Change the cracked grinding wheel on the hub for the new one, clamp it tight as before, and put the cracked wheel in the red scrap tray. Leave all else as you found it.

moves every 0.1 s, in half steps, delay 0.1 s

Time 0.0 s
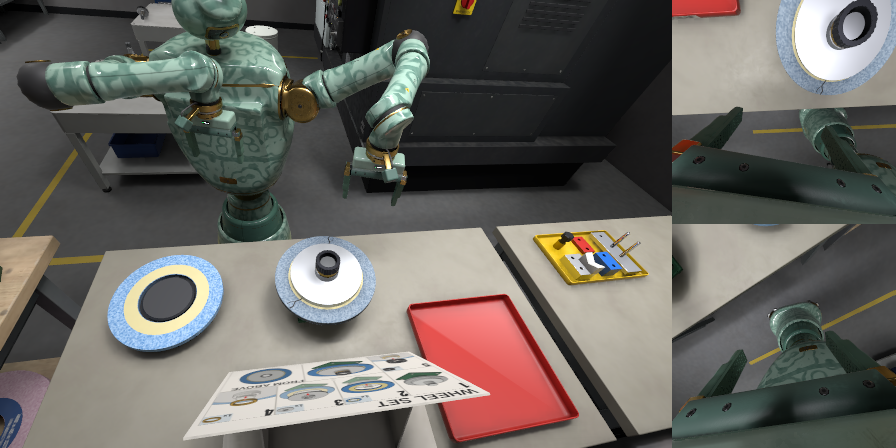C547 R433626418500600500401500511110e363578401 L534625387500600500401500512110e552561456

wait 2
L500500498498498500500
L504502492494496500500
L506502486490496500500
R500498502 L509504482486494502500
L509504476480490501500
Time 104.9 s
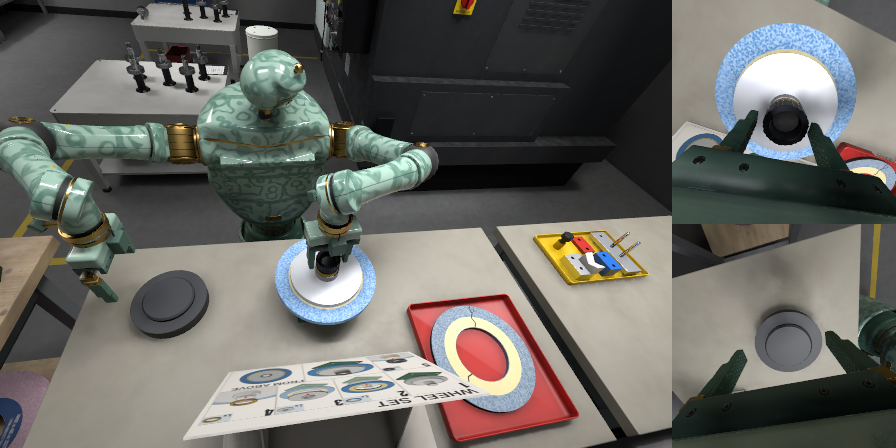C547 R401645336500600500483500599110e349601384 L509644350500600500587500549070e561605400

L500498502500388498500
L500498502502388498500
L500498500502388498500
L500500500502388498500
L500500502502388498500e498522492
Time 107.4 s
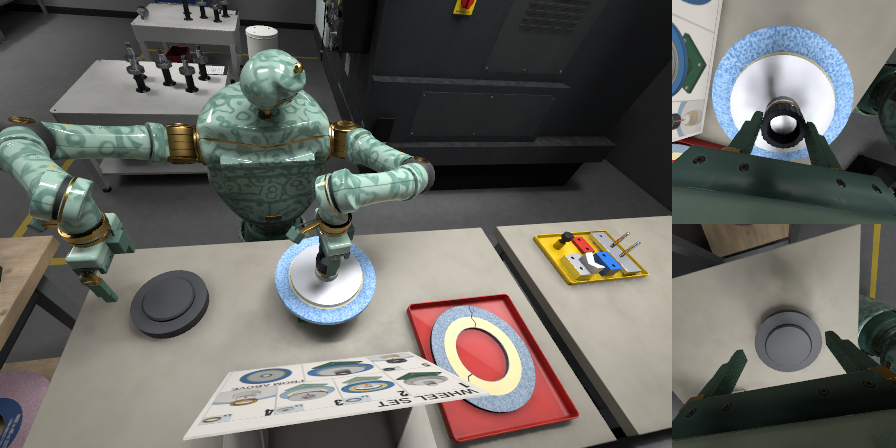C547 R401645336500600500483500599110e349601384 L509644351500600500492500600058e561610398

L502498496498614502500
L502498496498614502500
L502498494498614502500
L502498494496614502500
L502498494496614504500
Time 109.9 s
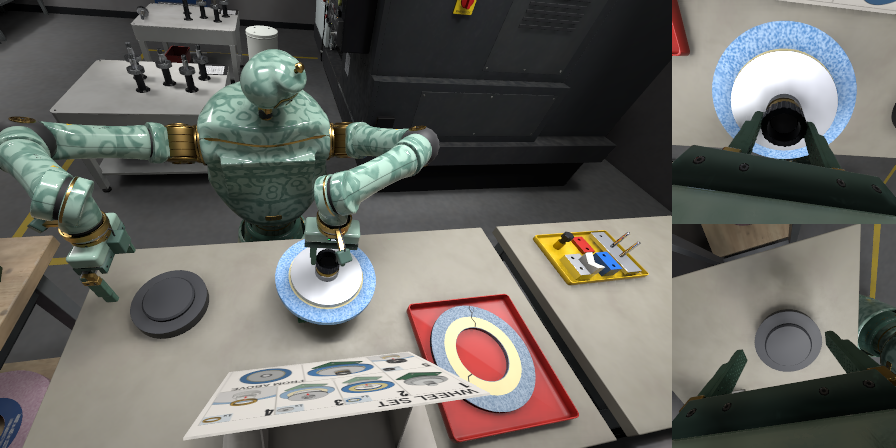C547 R401645336500600500483500599110e349601384 L510645351502600501400502500057e559594403

L496496496498500504513
hold
hold
hold
L502500502500496500500
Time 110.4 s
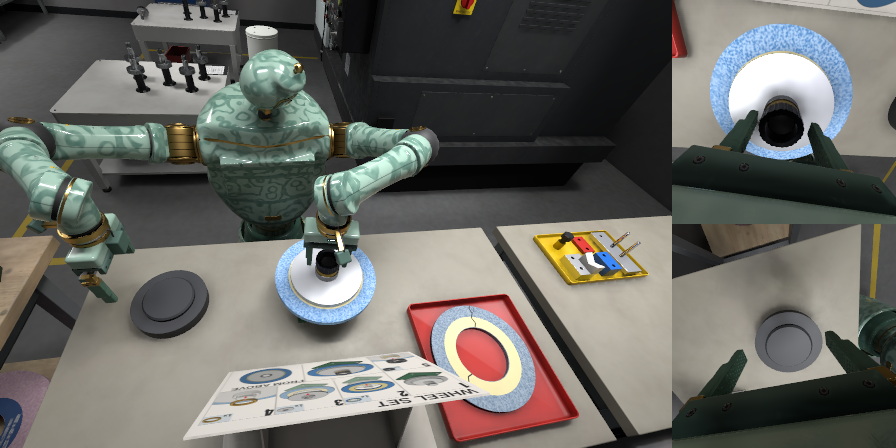C547 R401645336500600500483500599110e349601384 L509644350500600500400500500070e559595403

L500500502500458498500
L500498500500414498500
L500498502500392498500e506514496
L500500502500388498500
L500500502502388500500
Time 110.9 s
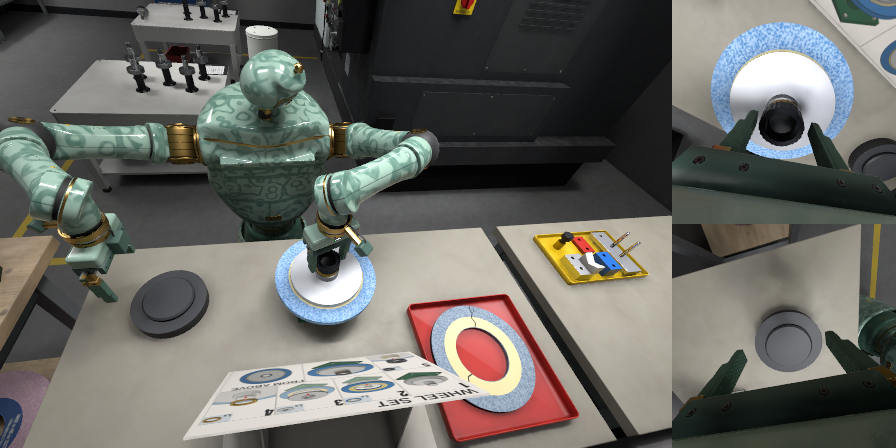C547 R401645336500600500483500599110e349601384 L510644351501600500427501432070e560597403

L500498500502388500500
L500498502502386498500
L500500502500386498500
L500500502500388498500
L500498502502388498500
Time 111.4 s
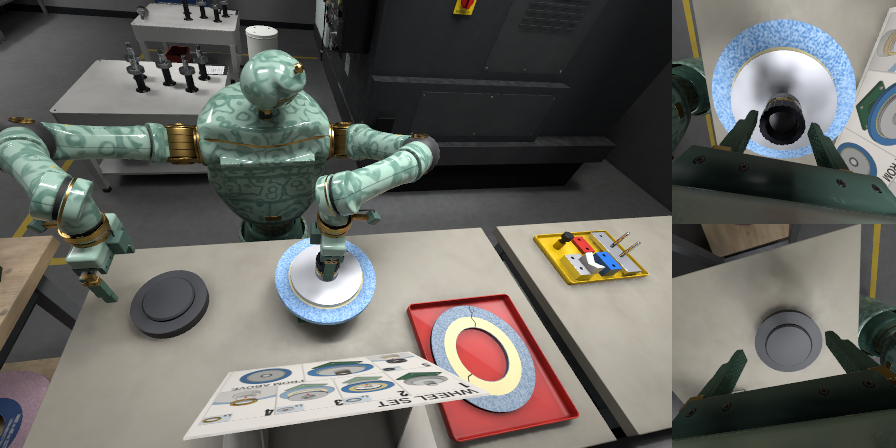C547 R401645336500600500483500599110e349601384 L509644351500600500525500403070e561599402

L500498500502388498500
L500500500502388498500
L500500502502388498500
L500498502500388498500
L500498502500388498500
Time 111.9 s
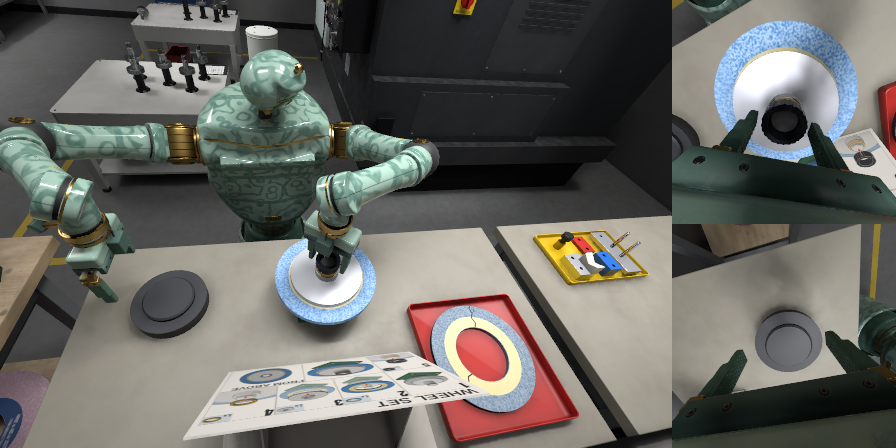C547 R401645336500600500483500599110e349601384 L509644350499600500597501475070e561602401

L500500502502388498500e500518492
L500500500502388498500
L500500500502388498500
L500500502502388498500
L500500502502388496500
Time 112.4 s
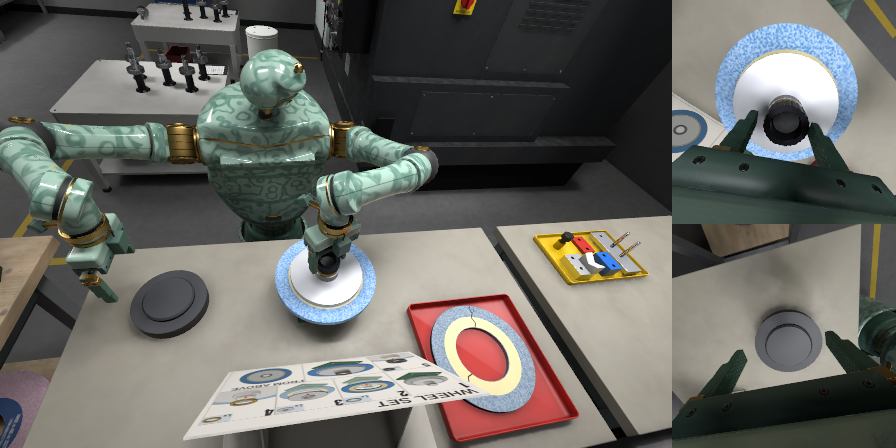C547 R401645336500600500483500599110e349601384 L509644350499600500569501573070e561606399

L500498502502388496500
L500498502502388498500
L500498502500388498500e500524492
L500500502502388498500
L500500500502388498500
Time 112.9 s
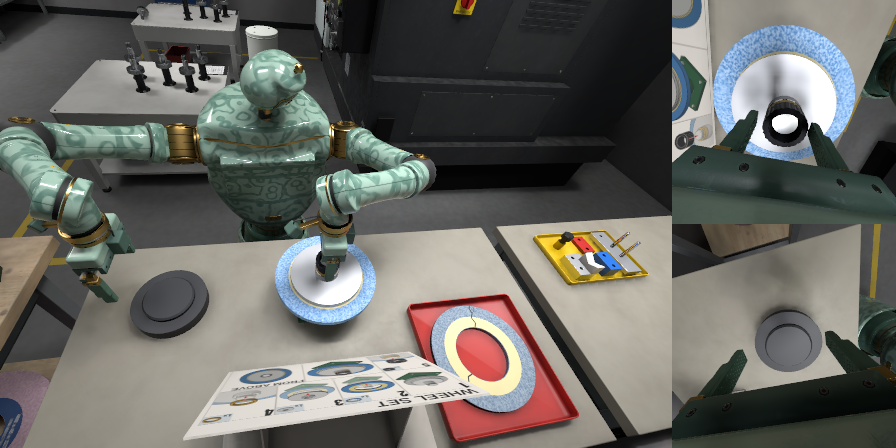C547 R401645336500600500483500599110e349601384 L509644351500600500470500595070e561611397

L500500500502388498500
L500500502502388498500
L500500502502388498500
L500500502502396498500
L500498502500406498500
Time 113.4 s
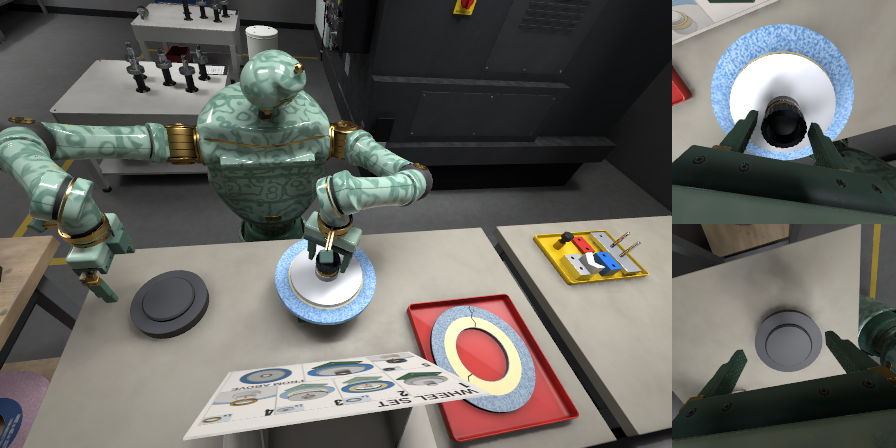C547 R401645336500600500483500599110e349601384 L509644350500600500402500521070e560616396

L500500502500428498460
L498500502502464500460
L498500502502490500460
L498500502500500500490
L498500502500524500490
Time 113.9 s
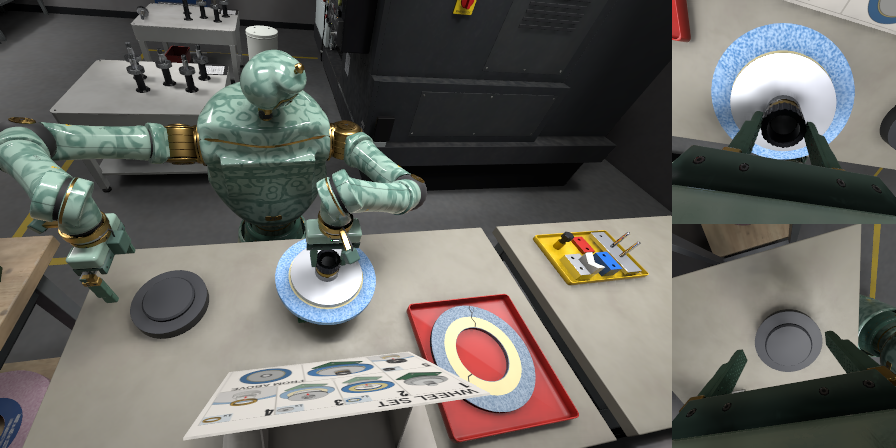C547 R401645336500600500483500599110e349601384 L510644351500600500401500487058e559622394

L500500502498570500490e510470510
L500500502498602502500
L500500502498614502500
L500500500500616502500
L500500500500614502500
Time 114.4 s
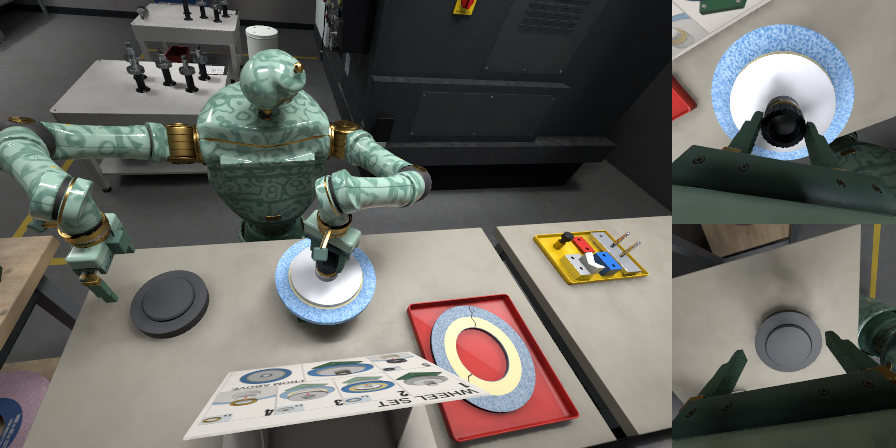C547 R401645336500600500483500599110e349601384 L509644351501600500426501568058e560615396

L502500500500614504500
L502500500500614504500
L502500498498614504500
L502498498498614502500
L502498496498614502500
